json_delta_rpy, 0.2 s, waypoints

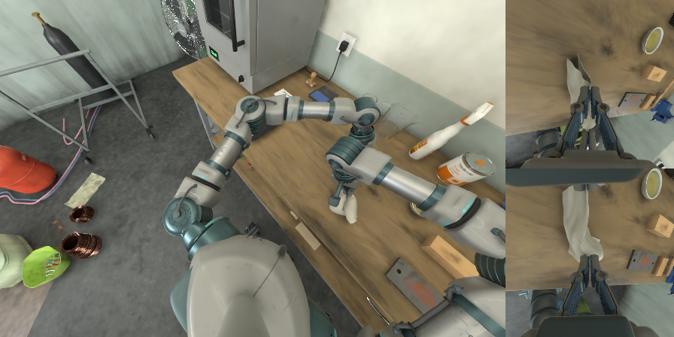R 445 -69 1045, 22 -42 -88, 13 -88 45, 2. L 556 -52 1044, 0 -45 -89, 13 -88 45, 3. Base. Camera 84 42 1588, 34 31 -89, 66 -75 0

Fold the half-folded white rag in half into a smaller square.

{"right": {"position": {"x": -4.2, "y": 31.2, "z": -17.4}, "rotation": {"roll": -3.3, "pitch": -0.8, "yaw": 0.0}, "grip": 0.00}, "left": {"position": {"x": -6.1, "y": 31.9, "z": -18.5}, "rotation": {"roll": -4.3, "pitch": -0.4, "yaw": 0.0}, "grip": 0.05}, "base": {"forward": 0.0, "left": 0.1, "turn_left": 0.0}}
